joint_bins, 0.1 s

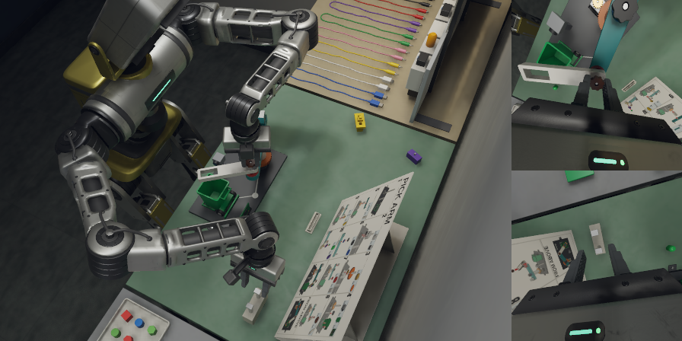R joints 104 39 -116 89 -89 85 -42, 494 -261 133, 0 -26 -97, -100 -1 0, 42. L joints 95 18 -87 111 -84 93 -148, 339 5 189, 0 0 -100, 89 46 0, 23. Torso joints 404. Base. Camera 739 -546 1231, -31 43 -85, 88 48 -7

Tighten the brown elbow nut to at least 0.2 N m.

128 128 128 128 128 128 128 96 128 128 128 128 128 128 126 0 128 128 128 128
